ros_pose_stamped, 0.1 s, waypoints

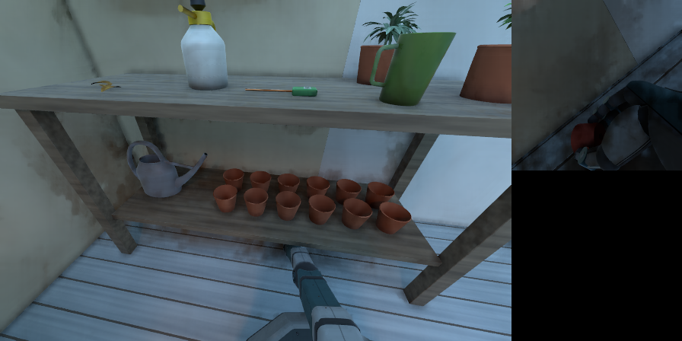R 840 11 25, 78 57 -24, 59 -81 0, 34, tips 15 17 124, 21 67 126, 4 66 126. Base. Head 0 34. Camera 29 173 977, 82 0 -57, 0 -100 0
pose: {position: {x: 0.8403, y: 0.0110, z: 0.0253}, orientation: {x: -0.749, y: -0.244, z: -0.586, w: 0.190}}
gripper: {position: 0.0342}
thumb: {thumb_x: 0.0153, thumb_y: 0.0174, thumb_z: 0.1240}
index: {index_x: 0.0209, index_y: 0.0670, index_z: 0.1259}
middle: {middle_x: 0.0040, middle_y: 0.0662, middle_z: 0.1257}
base: {forward: 0.0000, left: 0.0000, turn_left: 0.000}
head: {pan: 0.002, tilt: 0.601}

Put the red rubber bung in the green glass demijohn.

pose: {position: {x: 0.8403, y: 0.0111, z: 0.0281}, orientation: {x: -0.746, y: -0.248, z: -0.587, w: 0.195}}
gripper: {position: 0.0196}
thumb: {thumb_x: 0.0150, thumb_y: 0.0217, thumb_z: 0.1238}
index: {index_x: 0.0207, index_y: 0.0649, index_z: 0.1255}
middle: {middle_x: 0.0044, middle_y: 0.0619, middle_z: 0.1237}
base: {forward: -0.0005, left: 0.0000, turn_left: 0.001}
head: {pan: 0.003, tilt: 0.600}
